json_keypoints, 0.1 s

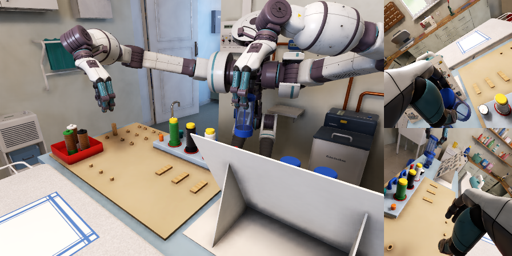R 791 -435 231, 0 0 -100, 47 88 0, 55, tips 21 21 153, 30 96 155, 6 95 155. L 751 73 283, 0 0 -100, -98 21 0, 47, tips 21 -24 153, 30 -91 155, 6 -91 155. Base. Camera 1444 192 479, -85 -36 -38, -38 92 -2
{"right": {"points": [790.9, -435.2, 351.2, 773.5, -467.7, 231.0, 808.7, -401.9, 231.3], "thumb": [21.2, 20.6, 153.1], "index": [30.3, 95.8, 154.7], "middle": [6.0, 95.4, 154.6]}, "left": {"points": [751.6, 73.5, 403.3, 718.4, 79.8, 283.4, 783.9, 66.1, 283.2], "thumb": [21.4, -23.7, 153.1], "index": [30.1, -91.3, 154.6], "middle": [5.6, -90.6, 154.8]}, "base": [0.0, 0.0, 0.000]}

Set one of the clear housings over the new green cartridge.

{"right": {"points": [790.6, -435.5, 351.3, 773.1, -467.9, 231.1, 808.5, -402.0, 231.5], "thumb": [21.3, 19.7, 153.1], "middle": [6.0, 94.9, 154.6]}, "left": {"points": [741.4, 43.1, 414.3, 715.8, 46.4, 294.3, 767.4, 40.2, 294.3], "thumb": [22.7, -47.6, 148.1], "index": [29.3, -75.9, 151.5], "middle": [6.3, -81.2, 152.4]}, "base": [-0.1, 0.0, 0.000]}
